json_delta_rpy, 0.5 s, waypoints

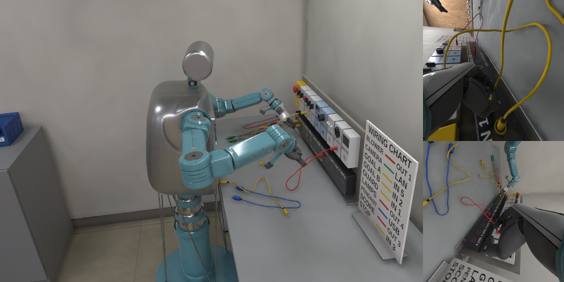R 442 -335 228, 67 1 -75, -1 100 0, 12, tips 18 28 106, 17 66 107, 7 43 74. L 585 295 69, 67 0 -74, -1 100 0, 0, tips 18 -36 107, 19 -55 109, 6 -44 75. Base. Camera 82 -1511 921, 3 90 -44, 99 -8 -9

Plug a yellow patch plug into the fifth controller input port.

{"right": {"position": {"x": 0.1, "y": 0.1, "z": 0.0}, "thumb": {"thumb_x": -0.1, "thumb_y": -0.1, "thumb_z": 0.0}, "index": {"index_x": 0.0, "index_y": -0.2, "index_z": -0.1}, "middle": {"middle_x": -0.8, "middle_y": 0.7, "middle_z": 0.2}}, "left": {"position": {"x": 7.0, "y": 0.4, "z": 0.0}, "rotation": {"roll": -0.1, "pitch": 0.1, "yaw": -0.1}, "thumb": {"thumb_x": 2.2, "thumb_y": -15.4, "thumb_z": -9.4}, "index": {"index_x": 3.5, "index_y": 15.9, "index_z": -10.7}, "middle": {"middle_x": 0.0, "middle_y": -0.1, "middle_z": -3.7}}}
